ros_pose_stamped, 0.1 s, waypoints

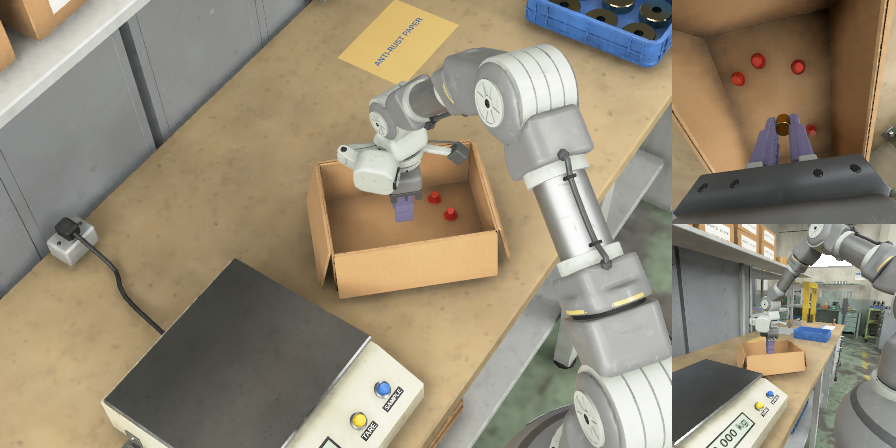R 559 163 78, 0 0 -100, -100 3 0, 18. Camera -464 341 1389, 61 -4 -79, -16 -98 -7
pose: {position: {x: 0.5588, y: 0.1628, z: 0.0780}, orientation: {x: 0.697, y: -0.717, z: 0.000, w: 0.000}}
gripper: {position: 0.0185}

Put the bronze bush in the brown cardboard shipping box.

pose: {position: {x: 0.5586, y: 0.1633, z: 0.0486}, orientation: {x: 0.697, y: -0.717, z: 0.001, w: -0.002}}
gripper: {position: 0.0004}
